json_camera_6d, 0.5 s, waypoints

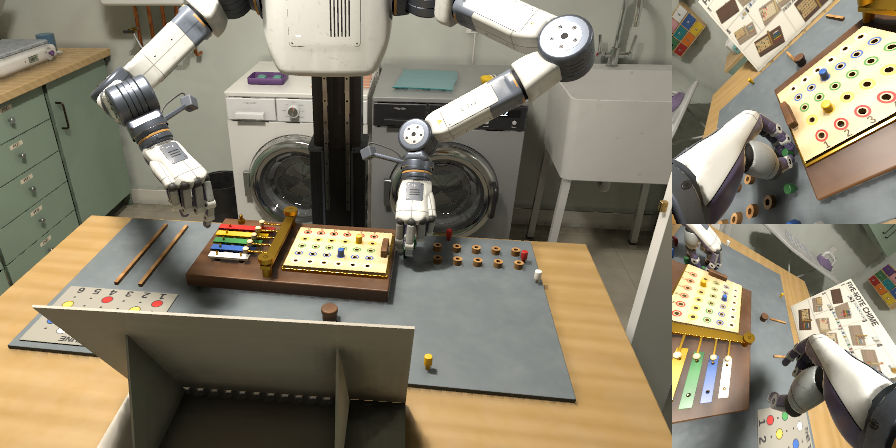R -250 -15 1012, 2 88 48, 78 29 -56, 30, tips 15 16 124, 15 77 125, 6 44 74, -10 40 66, -22 39 59. L 142 48 1162, 2 88 48, 15 -48 87, 4, tips 15 -37 124, 24 -55 125, 6 -57 125, -10 -42 56, -22 -42 51. Base. Camera 1490, -2 -88 -48
{"right": {"position": [-0.250, -0.015, 1.012], "rotation": [0.631, -0.387, 0.673, 0.775, 0.287, -0.563], "gripper": 0.030, "thumb": [0.015, 0.016, 0.124], "index": [0.015, 0.077, 0.125], "middle": [0.006, 0.044, 0.074], "ring": [-0.010, 0.040, 0.066], "little": [-0.022, 0.039, 0.059]}, "left": {"position": [0.142, 0.048, 1.162], "rotation": [-0.989, -0.053, 0.137, 0.145, -0.479, 0.866], "gripper": 0.004, "thumb": [0.015, -0.037, 0.124], "index": [0.024, -0.055, 0.125], "middle": [0.006, -0.057, 0.125], "ring": [-0.010, -0.042, 0.056], "little": [-0.022, -0.042, 0.051]}, "base": [0.000, 0.000, 0.000]}

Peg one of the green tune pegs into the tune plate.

{"right": {"position": [-0.250, -0.015, 1.012], "rotation": [0.631, -0.387, 0.673, 0.775, 0.287, -0.563], "gripper": 0.030, "thumb": [0.016, 0.016, 0.124], "index": [0.015, 0.078, 0.125], "middle": [0.006, 0.043, 0.073], "ring": [-0.010, 0.040, 0.066], "little": [-0.021, 0.039, 0.059]}, "left": {"position": [0.140, 0.021, 1.149], "rotation": [-0.989, -0.052, 0.137, 0.145, -0.479, 0.866], "gripper": 0.000, "thumb": [0.016, -0.047, 0.120], "index": [0.023, -0.050, 0.123], "middle": [0.006, -0.052, 0.123], "ring": [-0.011, -0.042, 0.056], "little": [-0.021, -0.041, 0.051]}, "base": [0.000, 0.000, 0.000]}
